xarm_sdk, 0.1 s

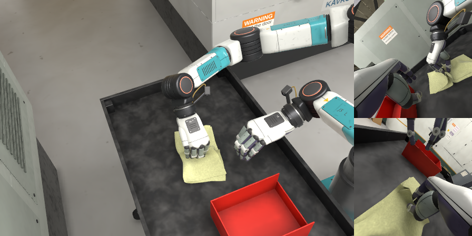R 625 -126 858, 0 0 -100, -2 100 0, 1, tips 16 39 121, 20 58 122, 4 52 124, -13 50 119, -28 52 107. L 537 -19 959, 42 -2 -91, -91 4 -42, 33, tips 15 -23 122, 21 -71 123, 4 -71 123, -13 -72 120, -27 -73 108. Camera 853 438 1698, -19 -64 -74, -93 36 -8
right.set_servo_cartesian([625.4, -126.4, 858.2, 179.8, 0.3, -179.0])
right.set_gripper_position(9)
right.move_thumb(15.9, 39.1, 120.7)
right.move_index(20.3, 57.7, 121.7)
right.move_middle(3.5, 52.4, 123.5)
right.move_ring(-12.7, 50.2, 119.4)
right.move_little(-28.1, 52.1, 106.7)
left.set_servo_cartesian([536.5, -19.0, 959.2, -155.2, 0.0, -92.2])
left.set_gripper_position(299)
left.move_thumb(15.2, -23.4, 121.6)
left.move_index(21.3, -71.4, 123.0)
left.move_middle(4.0, -71.1, 122.9)
left.move_ring(-12.6, -71.5, 119.6)
left.move_little(-27.2, -72.9, 107.8)

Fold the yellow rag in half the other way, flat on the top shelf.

right.set_servo_cartesian([624.8, -127.1, 853.0, 180.0, -0.1, -179.0])
right.set_gripper_position(0)
right.move_thumb(18.0, 61.1, 110.6)
right.move_index(20.3, 46.8, 117.8)
right.move_middle(4.6, 42.7, 119.2)
right.move_ring(-12.7, 49.1, 119.4)
right.move_little(-28.0, 51.5, 106.9)
left.set_servo_cartesian([537.0, -19.1, 958.9, -155.3, -0.1, -92.2])
left.set_gripper_position(302)
left.move_thumb(15.2, -23.5, 121.6)
left.move_index(21.2, -71.3, 123.0)
left.move_middle(4.1, -71.4, 122.8)
left.move_ring(-12.5, -71.6, 119.6)
left.move_little(-27.0, -73.2, 108.1)
